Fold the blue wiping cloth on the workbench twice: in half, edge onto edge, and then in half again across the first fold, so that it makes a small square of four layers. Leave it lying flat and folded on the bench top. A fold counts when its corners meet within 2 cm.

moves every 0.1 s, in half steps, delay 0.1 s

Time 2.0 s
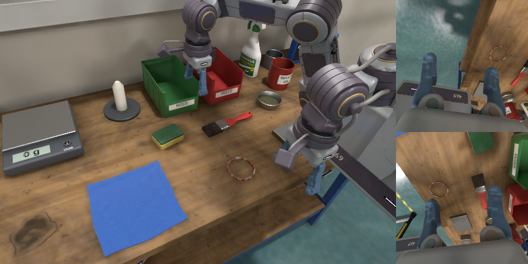C544 R506605401500600500454500589072e562548382 L553600325500600500454500589072e613547302

hold
E507500
E526502
E555503
E587505
E616507
E640508
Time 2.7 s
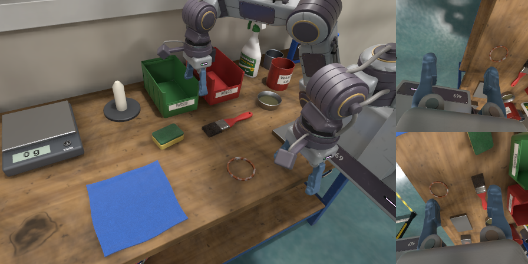C544 R506605401500600500454500589072e562548382 L553600325500600500454500589072e613547302

E657509
E667510
E667510
E659509
E642508
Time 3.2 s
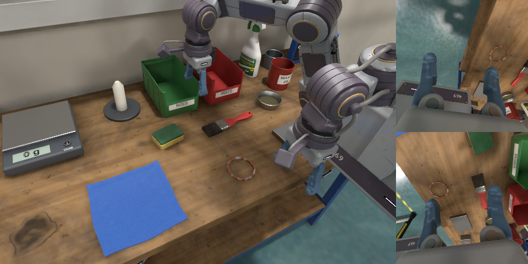C544 R506605401500600500454500589072e562548383 L553600325500600500454500589072e613547302

E618507
E587505
E553503
hold
hold
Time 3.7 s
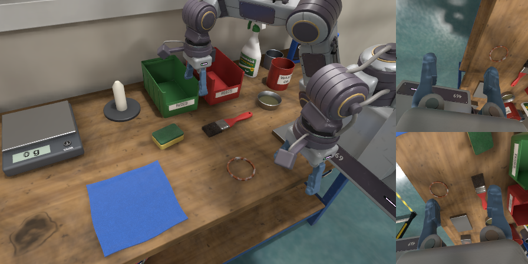C544 R506605401500600500454500589072e562548383 L553600325500600500454500589072e613547302

hold
hold
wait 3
R502500497 L502500497 B500499500
R504500493 L504500493 B500497500
R506500487 L505500489 B500494500
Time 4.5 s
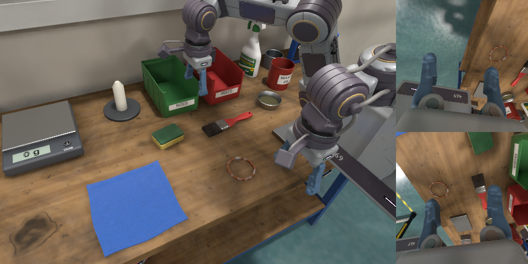C544 R507605401500600500454500589072e562548383 L553600325500600500454500589072e613547302

R508500484 L508500484 B500491500
R510500478 L510500478 B500489500
R514500475 L513500473 B500487500
R515500469 L515500469 B500486500
R516498468 L518500469 B500485500
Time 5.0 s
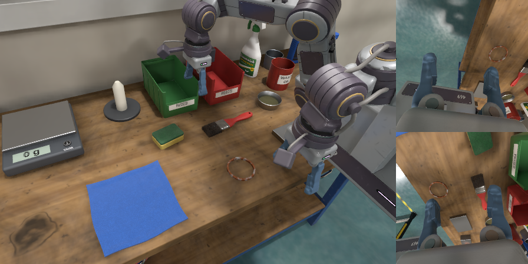C544 R506605401500600500454500589072e562548384 L553600325500600500454500589072e613546303

R517500466 L517498466 B500484500
R517500466 L517500466 B500484501
R517500466 L517500466 B500484501
R518500466 L518500466 B500485500
R516500468 L516500468 B500486500
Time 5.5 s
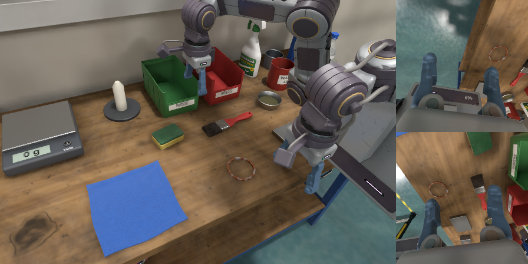C544 R506605401500600500454500589072e563547386 L553600325500600500454500589072e613544305

R515500474 L516500472 B500488500
R513500477 L513500477 B500490500
R510500481 L509500482 B500492500
R507500486 L507500486 B500494500
R504500491
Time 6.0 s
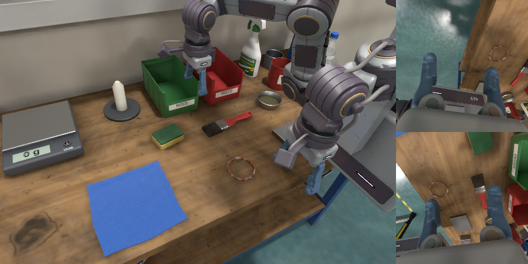C544 R506605401500600500454500589072e563547388 L553600325500600500454500589072e614543306

hold
hold
hold
hold
hold
B500493500
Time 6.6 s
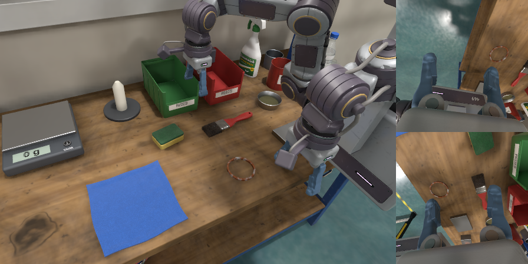C544 R506605400500600500454500589072e564547388 L553600324500600500454500589072e614543306

B500482500
B500469500
B500457499
B500447499
B500439500
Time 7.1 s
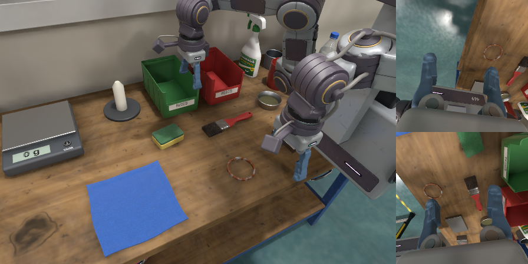C544 R502605410500600500454500589072e559547398 L548600334500600500454500589072e609543316

B500435500
B500433500
B500434499
B500438499
B500444499
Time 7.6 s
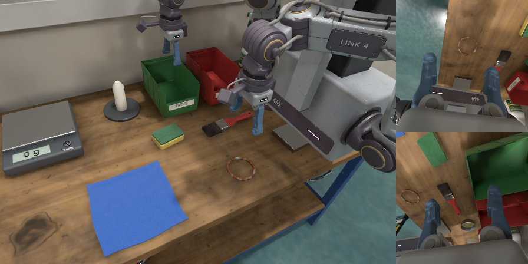C544 R486605440500600500454500589072e543547428 L533600364500600500454500589072e594543346

B500453500
B500464500
B500477500
B500490500
hold
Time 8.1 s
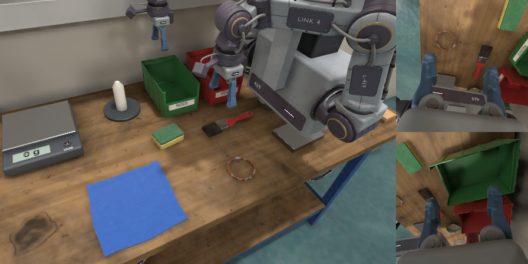C544 R476605460500600500455500589072e533547448 L523600384500600500455500589072e583543366

hold
hold
hold
hold
hold
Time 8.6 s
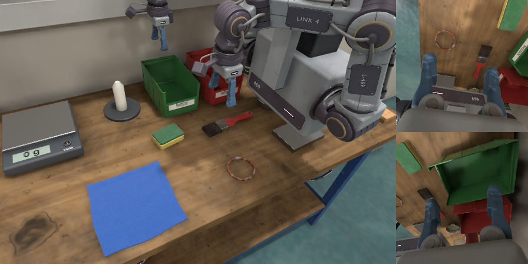C544 R476605460500600500455500589072e533547448 L523600384500600500455500589072e583543366

hold
Re508494510
R500500500500500500497e513490516 L500500500500500500497
R505506482e520492506 L498508492
R511516454499500502500e525498488 L494518477499500502500
R512518446e527498484 L493520471
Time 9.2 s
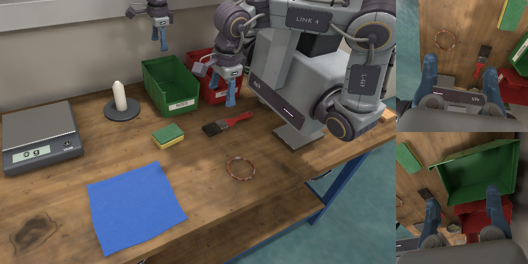C544 R476605459500600500455500589069e535546450 L522601384500600500455500589069e583543366

R509512461e524494496 L495514478
R504504483499500502500e518490512 L499506490499500502500
R506508476499500502500e519492508 L497512486
R511516450498500503497e522498495 L493520474498500503497
R511516447e521496497 L494520472
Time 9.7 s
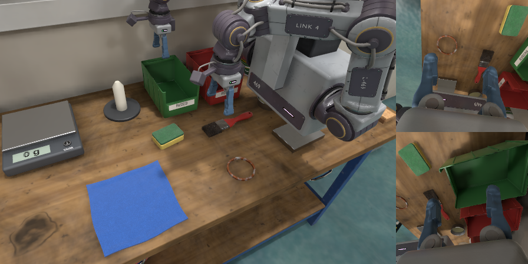C544 R478608451499600499455500589069e539545450 L521604380499600499455500589069e583544363

R507510464e517492514
Re514486530 L499504494
R503504492 L498504496
R507510471499500502500e510496511 L495512485499500502500
R511520447498500503495 L493524471498500503495
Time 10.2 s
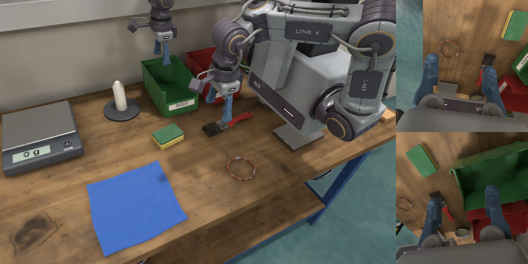C544 R479610445498600499455500589066e542543452 L521606376498600499455500589066e582544361

R515526429 L491532463
R517530423498500503496 L489534459498500503496
R514530423498498503500 L489534459499500504500
R513530425497498505500e500504486 L489534462498500506500
R514530428e495504492 L489534462
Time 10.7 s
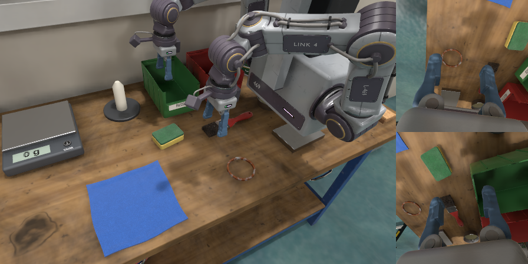C544 R482616429495600498454499589058e544545448 L518614368495600498455500589058e580546356

R513534425497500505492e489502498 L487536461497498505492
R513542411497500505500e478508493 L484546451
R514552394497500505491e467512485 L481558442497500505491
R515560386497500505500e457520479 L477566437497500505500
R511562388497500505493e449526472 L476568439496500507493
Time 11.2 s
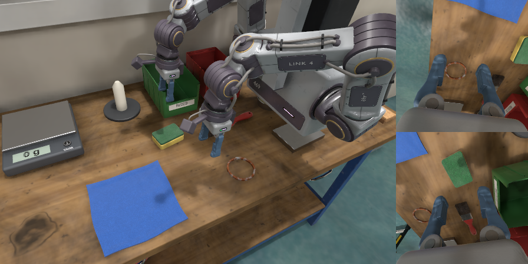C544 R485624412492600497454499589045e541546446 L515622359493600496454500589045e578548352

R507564397494500506500e448534466 L474568445
R504564407495500504493e449540462 L473568449498500506493
R497566417497500505500e450546460 L472570451
R493566426497500505493e451550461 L472570455498500506493
R488566437e454554461 L470570461
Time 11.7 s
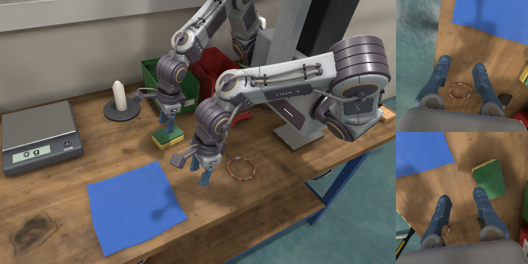C544 R486639390489599495454499589029e528555437 L509639346489599495454500589029e569557345

R484568447498500503493e457556463 L470570466498500503493
R478568457 L468570472
R474568466 L467570474
R471570474e463560476 L465570480499500502500
R470566483 L469564482
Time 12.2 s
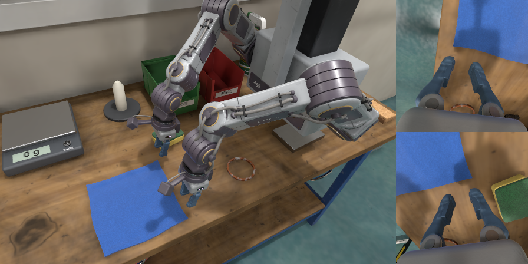C544 R482652381488599495454499589022e521565431 L503652341489599494454500589022e562564343

R479546489 L478544490
R486524496
hold
hold
hold
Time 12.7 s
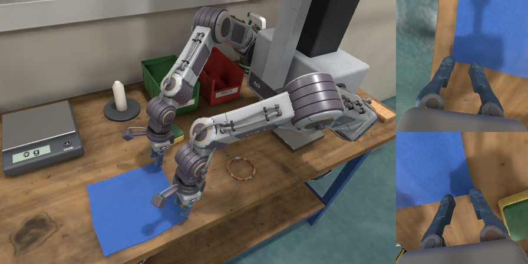C544 R479659379488599494454500589022e516573428 L500659339488599494454500589022e557570343

R501520503 L501520503
R501538503500498500500 L502540504
R501550503e482528498 L502550504500498500500
R502544501 L502544501
R500532500 L500532500
R500520500499500502494 L500520500500500500494
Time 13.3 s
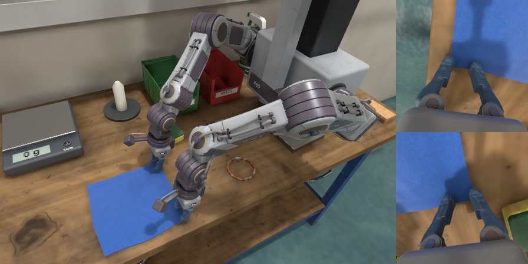C544 R479667380488599494454500589022e514578427 L500667339488599493453500588022e554575342

R500514500
R503514499500500500490 L501514503500500500490
R504514498 L499514504
R507512497500500500492 L500512507500500500493
R507512497 L501512510
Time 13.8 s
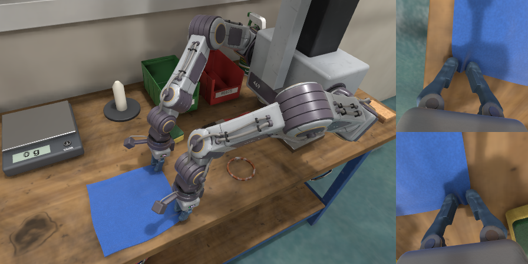C544 R479667379488599493454500589012e514578427 L499667339487599494453500588013e554575342

R507512497500500500495 L502512508
R506510499 L502510508498500499495
R506510499
hold
L502510504
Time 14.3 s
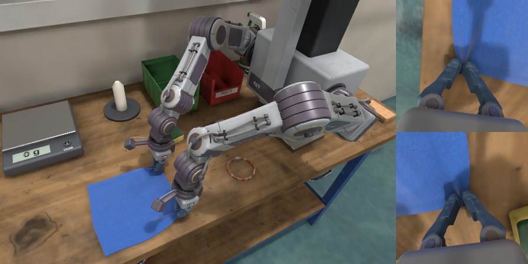C544 R479667378487599493454500589003e514578426 L499667341487599493453500588003e553575343

hold
hold
R506488502 L503488502
R506464502 L505462503
R508430503 L507430504
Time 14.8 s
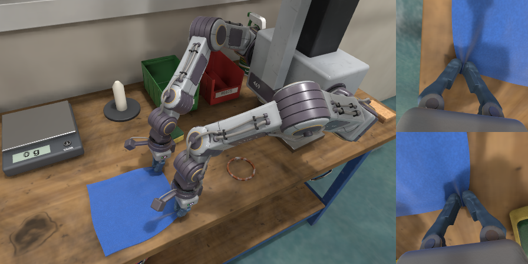C544 R479667378487599493453500589003e514578426 L499667341488599493454500589002e553575343

R508404503 L508404503
R513388506 L513388506
R522380510501502498500 L520380510501502498500
R531380515 L529380514
R538382518 L536382519
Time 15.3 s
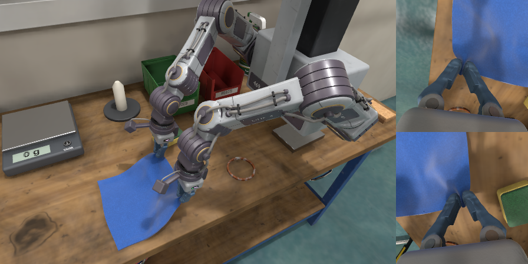C544 R482648379487599493454501589003e519566431 L501648342487599493454500589002e561563345

R545390522 L545388522
R552396527 L552396527
R555406529 L555406529
R558414528 L557416530e567462510
R559430531 L559430531
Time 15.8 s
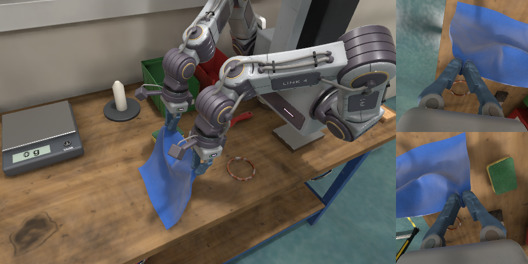C544 R492624384487599493454501589003e531550443 L511623347487599493454500589002e578549349

R560444532 L561444530
R565464535 L565464533
R565482533 L564484534e553494482
R543510521 L542512523e525506473
R513536506 L513536506
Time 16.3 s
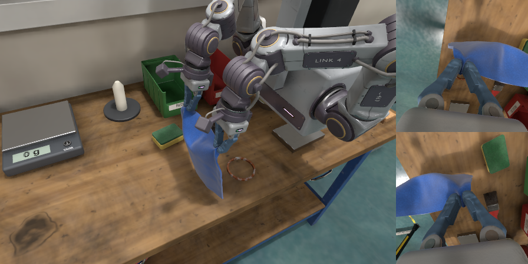C544 R504614390487599493454501589003e537545451 L523614353487599493454500589002e589546349

R476558489 L477556487
R450570477 L453568474
R435574467 L435572467
R427574462 L427574462
R424574460 L424574460
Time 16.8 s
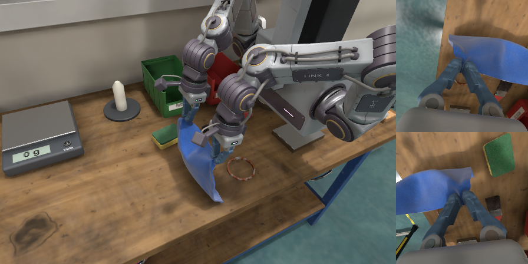C544 R499627387488599494454500589003e530551443 L517627351489599494454500589002e578552345

R424576462 L424576460
R429580463 L430580464
R439584470 L440584471
R468584484 L469584485
R502582501 L502582501
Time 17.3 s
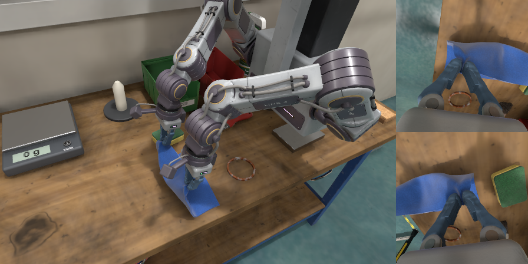C544 R484643380489599494454500589003e520565432 L503643343489599494454500589002e563563344

R541576522 L540576519
R568568535 L568566535
R584554543 L584554543
R584540543 L586540544
R560524532 L561526530
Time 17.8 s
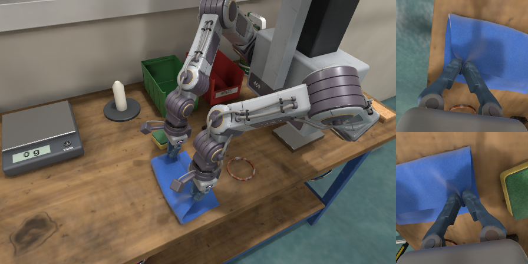C544 R492657384488599493454500589003e520565432 L511657347487599493454500589002e564565340

R532512516 L532512516
hold
R500500500
hold
hold
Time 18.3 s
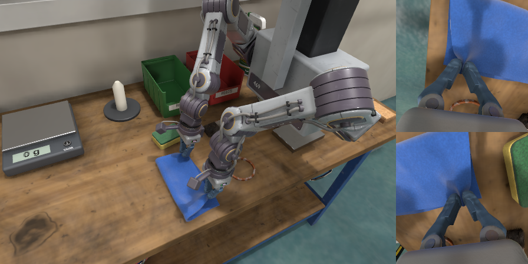C544 R500660388488599493454500589003e521563433 L519660351488599494454500589002e566564339

hold
hold
hold
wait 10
R507500497 L506500499
R514500497 L513500499
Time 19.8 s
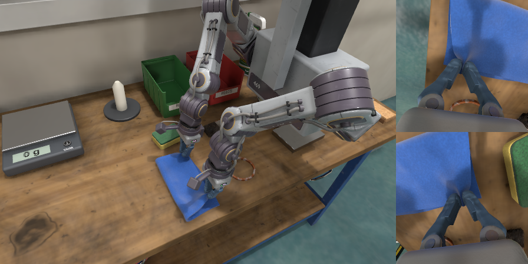C544 R500660388488599493454500589003e521563433 L519660351488599494454500589002e566564338

R517500499 L517500499
R515500503 L516500501
R509500504 L509500504
R505500503500500500540 L505500503500500500540
R501500503500500500540 L503500499500500500540
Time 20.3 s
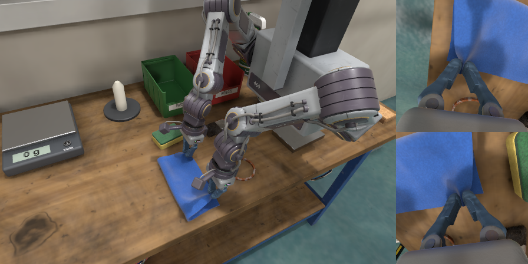C544 R503660388488599493454500589003e522562433 L522660351488599494454500589002e567563338

R498498503500500500540 L502498497500500500540
R498496503500500500539 L502496494500500500540
R499490504 L503490495
R503470507 L507470497
R505452508 L507452500
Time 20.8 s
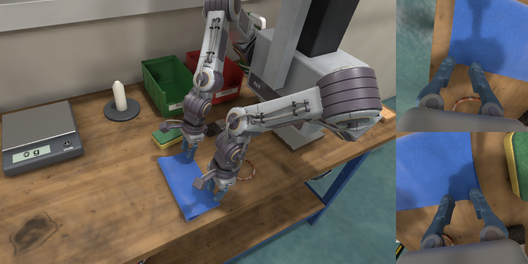C544 R503660389488599493454500589028e522561434 L522660351488599494454500589025e568563337

R504456505 L506456502
hold
R502492501
R500498500 L500498500
hold
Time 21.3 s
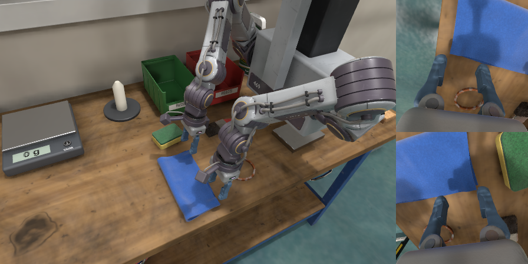C544 R503653390488599493454500589044e524557437 L523653351488599494454500589044e572559338

hold
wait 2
R489474528 L472490532497500498500
R479446558500500500509 L444480564495500497500
R468426582 L422476590494500498500
R464422591502500501518 L419482595494500498500
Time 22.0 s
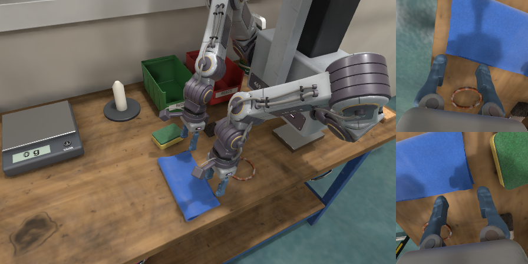C544 R502649393488599493454501589044e525554441 L520651354489599492454502589044e569559342

R468426589 L422490590
R467428591501500498515 L424496587497500498500
R465430594501500498500 L425506585
R465436590 L429518580
R477456564 L432534575
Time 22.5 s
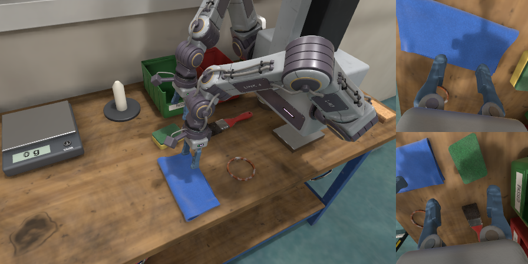C544 R495634412488599493454501589072e529545461 L503649374491599489454506589044e556562360

R487476535 L437542567
L456536545
R499498502
hold
L498500499
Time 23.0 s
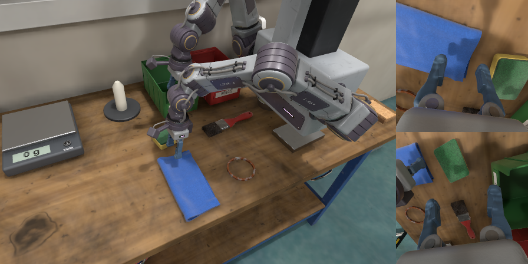C544 R492628420488599493454500589072e532543468 L492656386491599489454506589044e547572373

hold
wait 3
L499500497
hold
L499500497
hold
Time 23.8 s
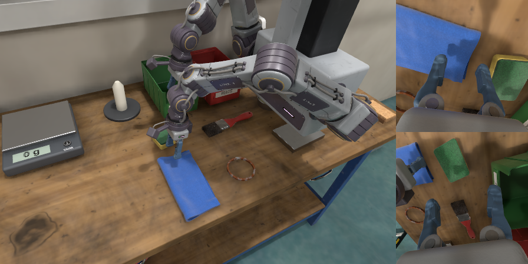C544 R492628420488599494454500589072e531543468 L492656386490599489454505589044e547572373

hold
L500528500
L500554500
L500566500
L500554500
L500536500
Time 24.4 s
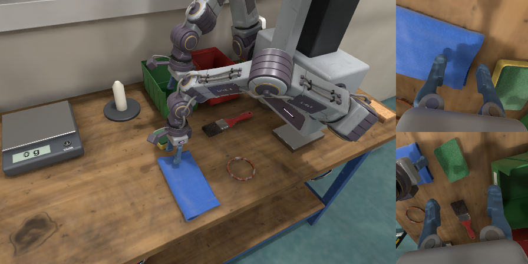C544 R492628420488599494454500589072e532543468 L491664386490599489454506589044e544578373

L501520498500500500491
L501510498
L502506497500500500483
L505506496
L506506494502502501490
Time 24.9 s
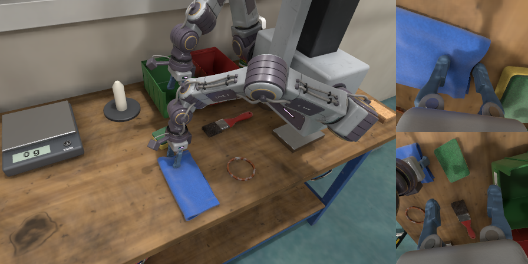C544 R492628420488599493454500589072e531543468 L492667385491599488454506589027e544579373

L508506491502502501490
L510506488502500501490
L508506488502500501492
L508506488503500499493
L508506491501500498495
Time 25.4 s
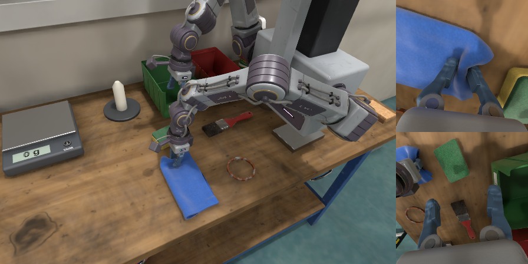C544 R492628420488599493454500589072e531543468 L493667383490599488454506589009e544578370

L508504491
L506504494500500500500
L505502496502500501500
L503488495509500504500
L505472492518500505500
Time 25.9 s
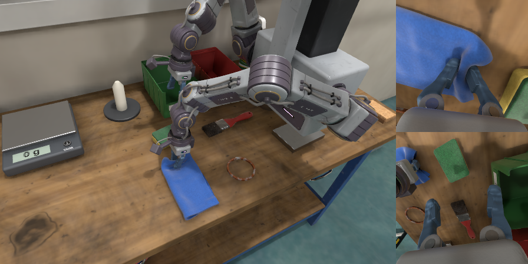C544 R492628420488599494454500589072e531543468 L494667381490599489454505589006e545577369

L507458486528500509500
L510450480531502511500
L513444473535502513500
L518446469533502512500
L514460475525500509500
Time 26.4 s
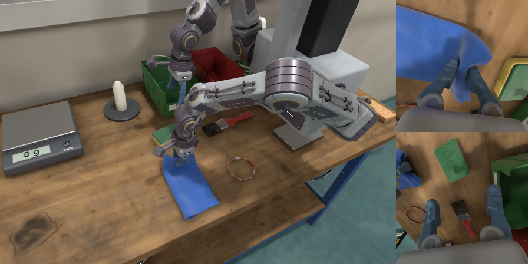C544 R492628420488599493454500589072e532543468 L495659378484599506455487588006e551571355

L508478488
hold
hold
hold
hold
